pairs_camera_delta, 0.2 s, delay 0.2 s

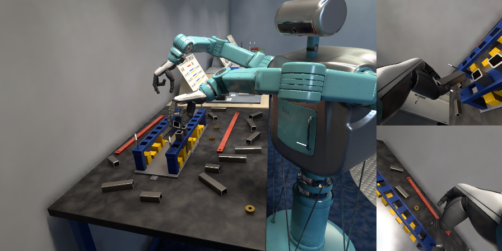R -110 -162 1116, 8 92 39, -99 4 11, 28, tips 15 17 124, 15 77 125, 6 43 74. L -41 -1 815, -33 94 4, 94 33 8, 7, tips 26 -34 124, 16 -66 124, 6 -45 63. Base. Camera 502, -8 -92 -39

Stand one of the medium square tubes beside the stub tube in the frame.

R: position x=+0 y=+0 z=+0 grip=+1 thumb thumb_x=+0 thumb_y=-1 thumb_z=+0 index index_x=+0 index_y=+0 index_z=+0 middle middle_x=+0 middle_y=+0 middle_z=+0 | L: position x=+6 y=+2 z=+0 rotation rx=+3.6 ry=-10.8 rz=+1.3 grip=-7 thumb thumb_x=-5 thumb_y=-29 thumb_z=-12 index index_x=+4 index_y=+26 index_z=-10 middle middle_x=+0 middle_y=+0 middle_z=+0
